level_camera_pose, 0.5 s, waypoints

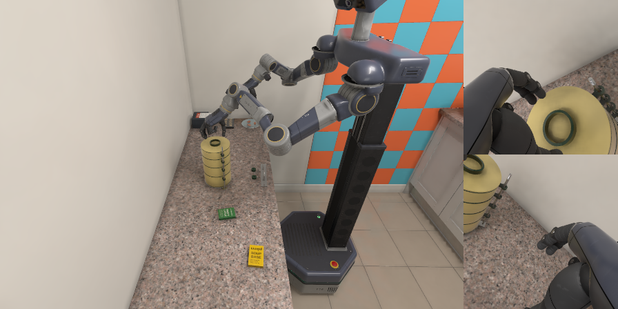R 59 550 1212, 0 100 0, -99 0 -14, 83, tips 15 -2 124, 24 96 126, 7 96 125, -10 40 66, -21 39 60. L -99 595 989, 0 100 0, 99 0 14, 69, tips 14 -5 124, 24 -88 125, 7 -89 125, -10 -40 66, -21 -39 60. Base. Camera 872, -2 58 81, 100 3 0
R515638553500600500401500486083t500500500i500500500m500500500r500500500l500500500 L475649497500600500599500514069t500500500i500500500m500500500r500500500l500500500 B500500500

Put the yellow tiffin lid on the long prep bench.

Rr500500499 L475651497500600500599500514067t501499500i500501500r500500499
